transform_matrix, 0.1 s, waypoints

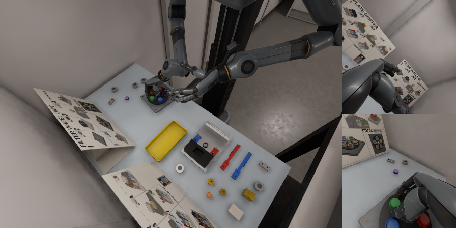R 477 -44 930, 30 17 -94, 36 -93 -5, 10, tips 17 27 124, 25 63 125, 6 45 65, -13 42 58. L 470 180 1231, 44 -89 -9, -84 -45 29, 96, tips 17 13 122, 29 -106 123, 6 -107 125, -18 -107 121. Camera 718 485 1643, -29 -44 -85, -77 64 -6
right matrix: 0.883 0.364 0.296 0.477 0.327 -0.930 0.169 -0.044 0.337 -0.052 -0.940 0.930; gripper: 0.010; thumb: 0.017 0.027 0.124; index: 0.025 0.063 0.125; middle: 0.006 0.045 0.065; ring: -0.013 0.042 0.058
left matrix: 0.301 -0.845 0.442 0.470 0.051 -0.449 -0.892 0.180 0.952 0.291 -0.092 1.231; gripper: 0.096; thumb: 0.017 0.013 0.122; index: 0.029 -0.106 0.123; middle: 0.006 -0.107 0.125; ring: -0.018 -0.107 0.121

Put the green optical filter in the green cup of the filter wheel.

right matrix: 0.885 0.359 0.297 0.477 0.322 -0.932 0.165 -0.044 0.336 -0.051 -0.940 0.930; gripper: 0.000; thumb: 0.019 0.032 0.123; index: 0.025 0.058 0.124; middle: 0.006 0.045 0.064; ring: -0.014 0.042 0.058
left matrix: 0.302 -0.845 0.442 0.470 0.051 -0.449 -0.892 0.180 0.952 0.292 -0.093 1.230
